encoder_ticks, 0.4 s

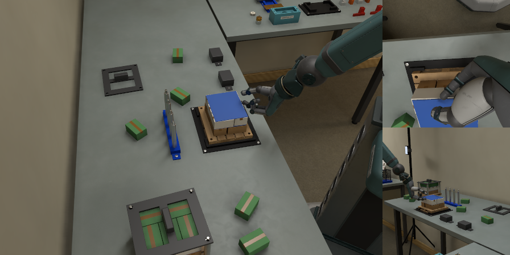R joints 92 7 136 1 -170, 19 -482 106, -14 -94 -30, 15 28 -95, 7, tips 15 31 124, 15 63 126, 7 43 74. Torso joints 524. Base. Camera 762 -289 769, -61 -31 -72, -45 89 -1
3100,2128,3595,2061,110,7,15,31,124,15,63,126,7,43,74,524,0,0,2048

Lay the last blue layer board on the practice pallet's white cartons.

3098,2131,3592,2061,111,7,15,31,125,15,63,125,7,43,74,524,0,0,2048
